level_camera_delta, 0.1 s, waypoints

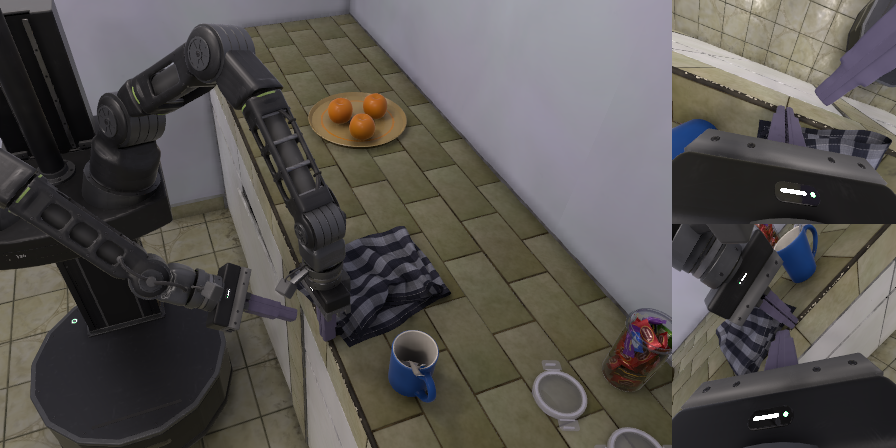R -70 821 602, 86 50 8, -12 36 -92, 0. L 2 862 593, 6 99 -9, -45 10 88, 2. Camera 879, 2 70 72, 100 -2 0

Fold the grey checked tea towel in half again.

R500500500501500500500 L506497493491487495498
